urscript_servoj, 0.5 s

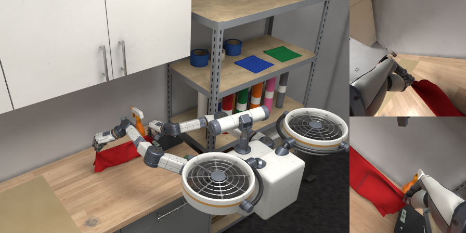R joints 102 -13 -93 64 40 -70 80, 569 189 1058, 46 7 -89, 87 14 46, 0, tips 14 42 125, 18 49 125, 4 50 125, -10 43 56, -22 42 51. L joints 120 48 -123 60 56 -72 77, 590 498 1086, 18 31 -93, -46 -81 -36, 0, tips 16 -44 124, 27 -48 125, 6 -44 122, -10 -43 56, -22 -42 51. Torso joints 530. Camera -921 1076 2326, 68 -48 -55, -58 -81 0
servoj([1.7715, -0.2313, -1.6310, 1.1166, 0.6946, -1.2144, 1.4025]) # right
rq_move(255) # right
set_thumb([0.014, 0.042, 0.125]) # right
set_index([0.018, 0.049, 0.125]) # right
set_middle([0.004, 0.050, 0.125]) # right
set_ring([-0.010, 0.043, 0.056]) # right
set_little([-0.022, 0.042, 0.051]) # right
servoj([2.0883, 0.8374, -2.1393, 1.0537, 0.9759, -1.2493, 1.3360]) # left
rq_move(255) # left
set_thumb([0.016, -0.044, 0.124]) # left
set_index([0.027, -0.048, 0.125]) # left
set_middle([0.006, -0.044, 0.122]) # left
set_ring([-0.010, -0.043, 0.056]) # left
set_little([-0.022, -0.042, 0.051]) # left
set_torso([0.530])

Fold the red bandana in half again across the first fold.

servoj([1.6612, -0.2500, -1.5818, 1.2007, 0.6988, -1.3758, 1.4402]) # right
set_thumb([0.019, 0.072, 0.111]) # right
set_index([0.020, 0.036, 0.120]) # right
set_middle([0.005, 0.037, 0.118]) # right
set_little([-0.021, 0.041, 0.051]) # right
servoj([2.0736, 1.0072, -2.1314, 1.2760, 1.0052, -1.3691, 1.4659]) # left
set_thumb([0.018, -0.072, 0.110]) # left
set_index([0.019, -0.034, 0.119]) # left
set_middle([0.005, -0.037, 0.117]) # left
set_ring([-0.010, -0.043, 0.055]) # left
set_little([-0.021, -0.042, 0.051]) # left
